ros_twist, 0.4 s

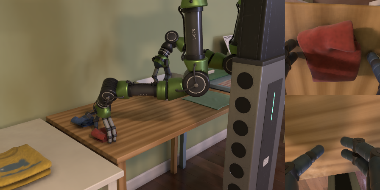R 431 -27 162, 0 0 -100, -13 -99 0, 27, tips 0 -22 146, 12 21 146, -12 21 146. L 385 397 18, 0 0 -100, 100 -7 0, 116, tips 0 67 145, 12 -65 147, -12 -66 147. Base. Camera -612 1091 589, 69 -65 -31, -69 -73 -1

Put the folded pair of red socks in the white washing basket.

right_twist: {linear: {x: 0.000, y: 0.000, z: 0.000}, angular: {x: 0.00, y: 0.00, z: 0.00}}
right_gripper: {position: 0.027}
right_thumb: {thumb_x: 0.000, thumb_y: 0.000, thumb_z: 0.000}
right_index: {index_x: 0.000, index_y: 0.000, index_z: 0.000}
right_middle: {middle_x: 0.000, middle_y: 0.000, middle_z: 0.000}
left_twist: {linear: {x: 0.001, y: 0.000, z: -0.001}, angular: {x: 0.00, y: 0.00, z: 0.00}}
left_gripper: {position: 0.104}
left_thumb: {thumb_x: 0.000, thumb_y: -0.022, thumb_z: 0.000}
left_index: {index_x: 0.000, index_y: 0.018, index_z: 0.000}
left_middle: {middle_x: 0.000, middle_y: 0.023, middle_z: 0.000}
cmd_vel: {linear: {x: 0.000, y: 0.000}, angular: {z: 0.000}}
